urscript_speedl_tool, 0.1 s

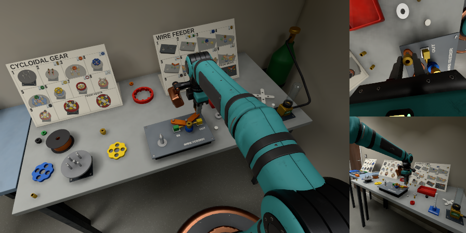R 60 646 586, 0 100 0, 29 0 -96, 24. Camera 734, -5 76 64, 100 6 0

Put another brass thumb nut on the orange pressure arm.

speedl(in_tool([0.000, -0.001, 0.018, -0.02, 0.00, -0.02]), a=5)
rq_move(252)
